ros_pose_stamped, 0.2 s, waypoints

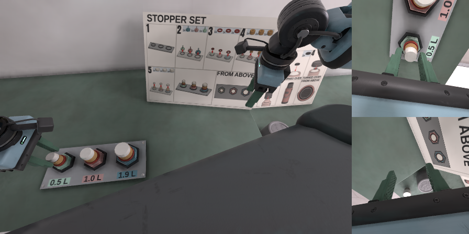R 377 -349 119, 0 0 -100, 78 -63 0, 60. L 406 263 72, 0 0 -100, -96 27 0, 33. Base. Camera 176 -24 455, 51 -18 -84, -34 -94 0
right_pose: {position: {x: 0.3768, y: -0.3491, z: 0.1191}, orientation: {x: -0.902, y: -0.431, z: -0.001, w: 0.002}}
right_gripper: {position: 0.0600}
left_pose: {position: {x: 0.4059, y: 0.2627, z: 0.0719}, orientation: {x: 0.604, y: -0.797, z: -0.001, w: 0.002}}
left_gripper: {position: 0.0330}
base: {forward: 0.0000, left: 0.0000, turn_left: 0.000}

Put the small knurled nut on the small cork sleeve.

right_pose: {position: {x: 0.3766, y: -0.3492, z: 0.1190}, orientation: {x: -0.902, y: -0.431, z: -0.001, w: 0.002}}
left_pose: {position: {x: 0.4059, y: 0.2627, z: 0.0709}, orientation: {x: 0.776, y: -0.631, z: 0.000, w: 0.002}}
